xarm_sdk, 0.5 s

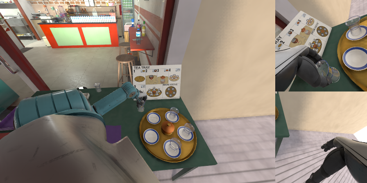R 383 -277 211, 0 0 -100, 100 0 0, 96, tips 15 -12 123, 21 106 124, 4 106 125. L 403 428 123, 0 0 -100, -96 -26 0, 43, tips 16 -14 124, 21 -72 125, 4 -73 125. Base. Head 52 42. Camera 85 66 672, 46 59 -67, 79 -62 0
right.set_servo_cartesian([383.0, -276.7, 210.7, -180.0, 0.0, 90.0])
right.set_gripper_position(850)
right.move_thumb(15.0, -11.9, 123.1)
right.move_index(21.2, 105.6, 124.3)
right.move_middle(4.0, 106.1, 125.3)
left.set_servo_cartesian([402.7, 427.6, 122.7, 180.0, 0.0, -74.6])
left.set_gripper_position(382)
left.move_thumb(15.5, -13.9, 124.2)
left.move_index(21.4, -71.6, 125.3)
left.move_middle(4.2, -72.6, 125.4)
base.move(0.0, 0.0, 0.0)
head.move(52.0, 42.0)

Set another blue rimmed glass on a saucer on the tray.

right.set_servo_cartesian([382.9, -276.7, 210.7, -180.0, 0.0, 90.0])
left.set_servo_cartesian([433.6, 355.5, 121.0, 179.7, -0.2, -80.0])
left.set_gripper_position(251)
left.move_thumb(15.6, -23.9, 123.2)
left.move_index(21.0, -66.1, 124.3)
left.move_middle(4.6, -67.8, 124.3)
